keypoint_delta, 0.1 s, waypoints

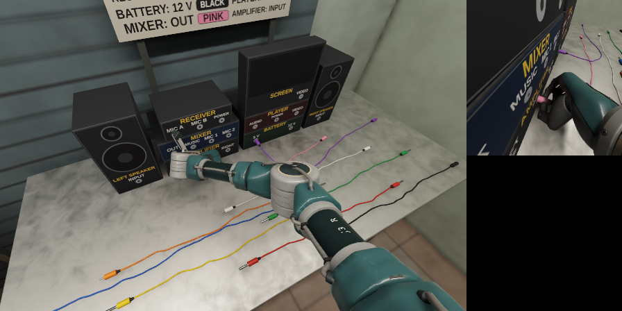R -105 625 533, -24 86 46, 89 -1 46, 2, tips 17 34 106, 18 57 108, 6 45 63, -10 43 55, -22 42 51. Base. Camera 651, 0 74 67, 100 0 0

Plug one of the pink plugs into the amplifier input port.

R497498506504500503496500498t505518490i504483488m500500500r500500500l501499501 B500500501
